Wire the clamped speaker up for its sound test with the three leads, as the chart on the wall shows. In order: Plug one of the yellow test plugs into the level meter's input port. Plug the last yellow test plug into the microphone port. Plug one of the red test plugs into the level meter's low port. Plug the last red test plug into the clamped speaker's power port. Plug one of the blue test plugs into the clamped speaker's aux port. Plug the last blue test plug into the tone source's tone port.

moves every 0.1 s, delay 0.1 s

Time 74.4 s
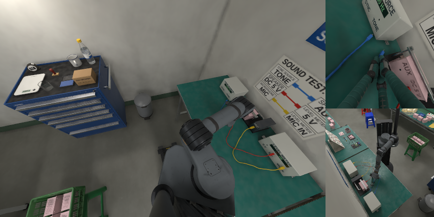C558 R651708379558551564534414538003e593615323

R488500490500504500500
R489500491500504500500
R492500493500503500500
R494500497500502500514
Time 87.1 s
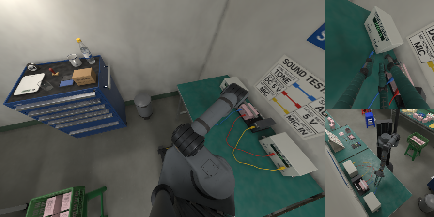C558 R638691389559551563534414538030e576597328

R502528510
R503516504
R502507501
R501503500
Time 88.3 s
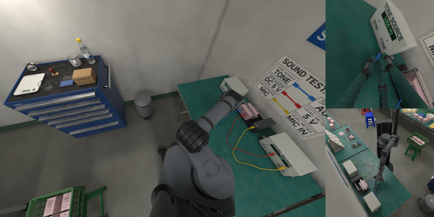C558 R643704396555551566533414539023e582612331

R507509507
R502506503
R500503502500500500477
hold
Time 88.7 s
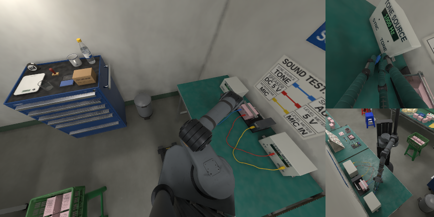C558 R646706399555551566533414539023e585616334

hold
hold
R501501500
hold
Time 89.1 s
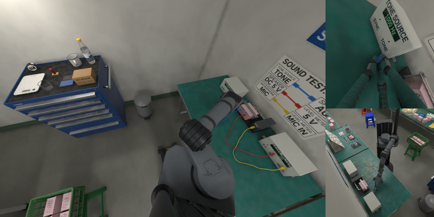C558 R645707400555551566533414539014e585616333

hold
hold
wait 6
R497496499
R492490498500501500500
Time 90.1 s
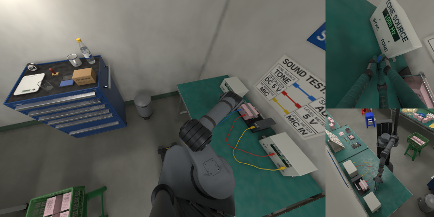C558 R645707399555551566533414539013e585617333

R485480500500504500500
R481476502500508499500
R486481506500513499500
R494490510500517499500
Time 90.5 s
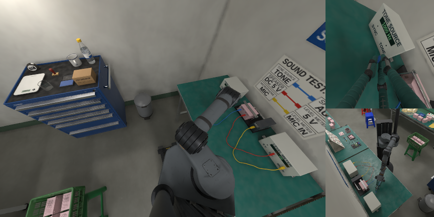C558 R639699399560551562536414536013e578609334

R497495513499519500500
R496497514499519500500
R496496514500519499500
R496496513500519499500
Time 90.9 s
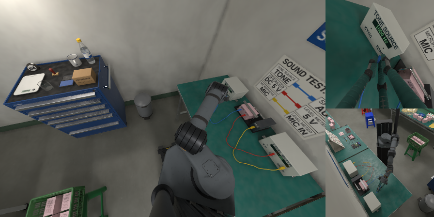C558 R638696404574551544544414526013e566609343

R496497511500518500500
R497498510500516501500
R501501508500511500500
R505502505500505500500
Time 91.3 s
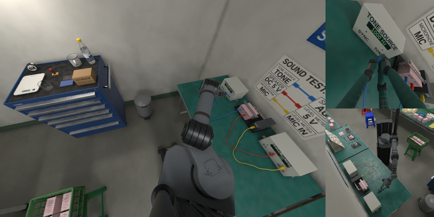C558 R637695409583551524549414514013e560614353

R506502502
hold
R500500501500500500500
hold
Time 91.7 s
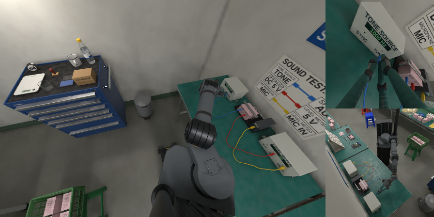C558 R639696410583551522549414513013e561616355

R501500500
hold
hold
hold
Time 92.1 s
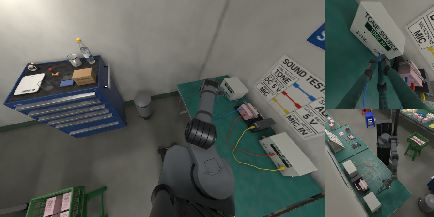C558 R639696410583551522549414513013e562617355

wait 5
R503499500
R506498499
R507499500
R506500501
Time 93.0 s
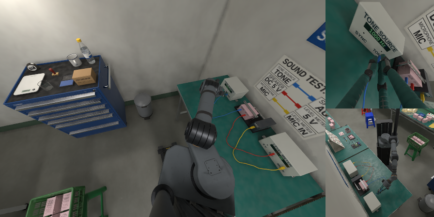C558 R640695410583551521549414513013e563616355

R504500502
R503500501
R503500501
R503501502
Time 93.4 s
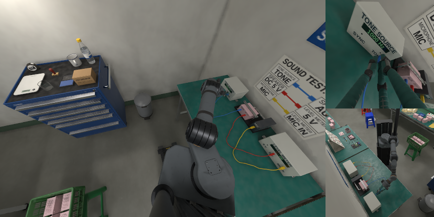C558 R642695410583551521549414513013e564617355

R503501502
R505501502
R506500501
R507500501
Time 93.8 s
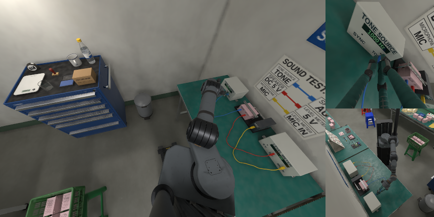C558 R643696411583551521550414513013e565618355

hold
R507500501
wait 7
R505498500
R502497499
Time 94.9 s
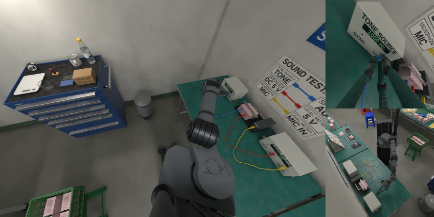C558 R643696411583552521550414513013e565618356

R502498499
R502500500
R502502500
R503503499
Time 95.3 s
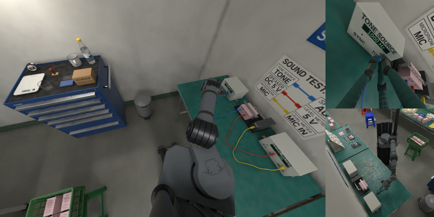C558 R643695411583551522550414513013e565617355

R503501498
R503499497
R503497499
R502497501
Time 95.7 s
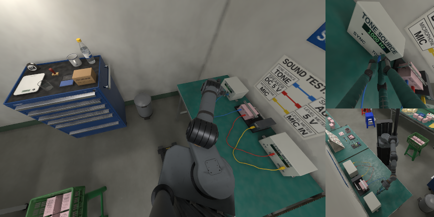C558 R643696410583551522550414513013e565617355

R504498501
R505500501
R507501501
R508501502
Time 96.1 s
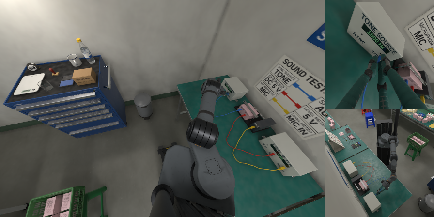C558 R643695411583552521550414513013e565617356

R508501502
hold
hold
hold
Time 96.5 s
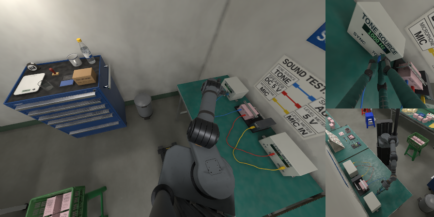C558 R643696411583552521550414513013e565618356

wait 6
R505499499
R501499498
R497499497
R494499496
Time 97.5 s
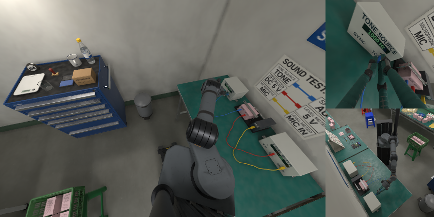C558 R642696410583551522550414513013e564617355

R491499497
R492499498
R495499499
R497500500
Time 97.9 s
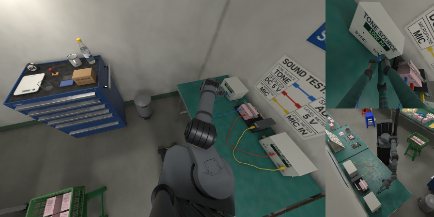C558 R639695409583551522549414513013e562616355

R499500500
hold
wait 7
R503500501
R506500502
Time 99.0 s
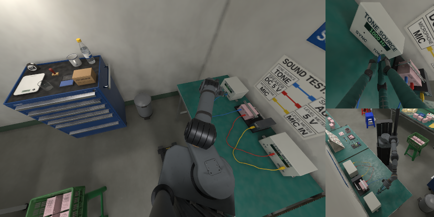C558 R639695409583551522549414513013e562616355

R507501502
R506501502
R504500501
R503500501
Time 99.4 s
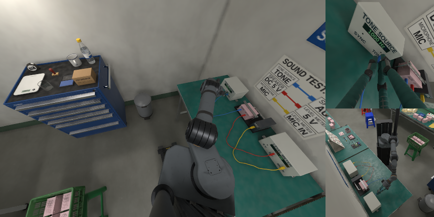C558 R641695410583551521549414513013e563617355

R503501501
R503501501
R503501501
R504500501
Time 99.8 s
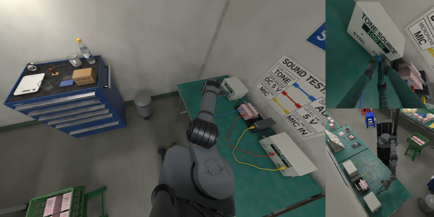C558 R642696411583551521550414513013e564617355

R506500502
R507500502
hold
hold
